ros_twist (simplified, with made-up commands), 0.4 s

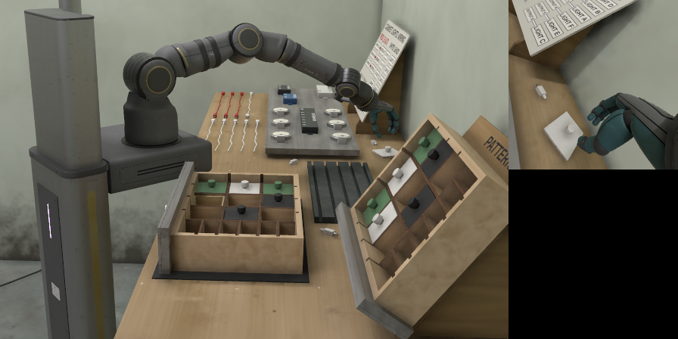R 725 -174 75, 23 -4 -97, 95 -19 23, 30, tips 12 18 104, 17 60 105, 4 61 105. Base. Camera -740 -1425 593, 59 74 -32, 79 -62 1

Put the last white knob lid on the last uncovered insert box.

twist: {linear: {x: 0.027, y: 0.008, z: -0.059}, angular: {x: 0.00, y: 0.00, z: 0.00}}
gripper: {position: 0.030}
thumb: {thumb_x: 0.000, thumb_y: 0.000, thumb_z: 0.000}
index: {index_x: 0.000, index_y: 0.000, index_z: 0.000}
middle: {middle_x: 0.000, middle_y: 0.000, middle_z: 0.000}
cmd_vel: {linear: {x: 0.000, y: 0.000}, angular: {z: 0.000}}
